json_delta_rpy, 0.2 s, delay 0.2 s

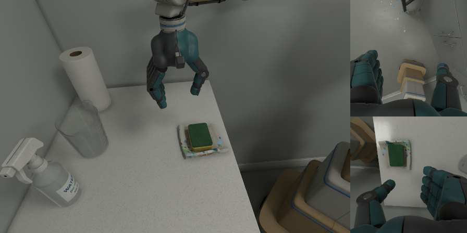R 427 -618 174, 0 1 -100, 74 -67 -1, 75, tips 0 -52 181, 43 49 184, 14 49 184, -14 49 184, -43 49 184. L 651 242 90, 0 0 -100, 29 -96 0, 156, tips 0 97 180, 43 -93 183, 14 -93 183, -14 -93 183, -43 -93 183. Camera 766 -301 516, -51 -51 -70, -66 75 -6

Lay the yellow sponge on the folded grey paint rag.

{"right": {"position": {"x": -1.1, "y": -0.1, "z": 0.0}, "grip": 0.49}, "left": {"position": {"x": 0.0, "y": -0.1, "z": 0.0}}}
